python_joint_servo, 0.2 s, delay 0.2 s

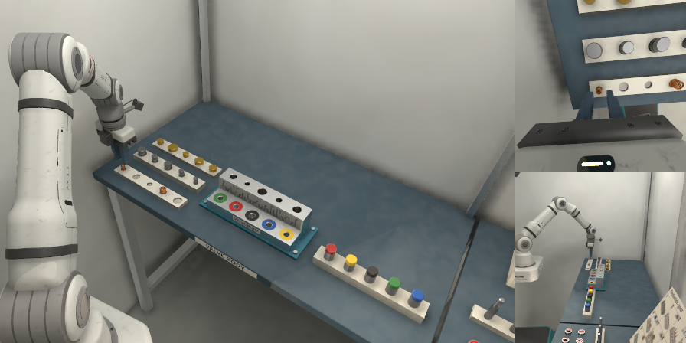R joints -31 43 92 0 45 40, 568 301 57, 0 0 -100, -16 -99 0, 24. Torso joints 523. Base. Camera -104 -415 850, 68 28 -67, 42 -90 5
arm.servo_j([-0.538, 0.743, 1.602, -0.008, 0.794, 0.699])
arm.gripper.move(0.024)
torso.move(0.523)
base.move(0.000, 0.000, 0.000)

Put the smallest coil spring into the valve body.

arm.servo_j([-0.541, 0.759, 1.602, -0.003, 0.774, 0.698])
